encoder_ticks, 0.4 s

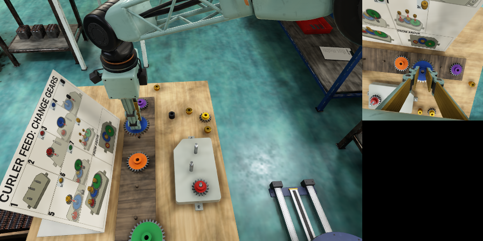R joints 29 60 55 0 65 -29, 936 -497 118, 0 0 -100, 0 -100 0, 24. Torso joints 155. Base. Camera 808 -12 719, -3 -62 -78, -100 6 -1
2375,2735,2670,2048,2784,1724,24,155,0,0,2048

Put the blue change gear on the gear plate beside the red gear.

2371,2669,2787,2051,2737,1721,15,155,0,0,2048
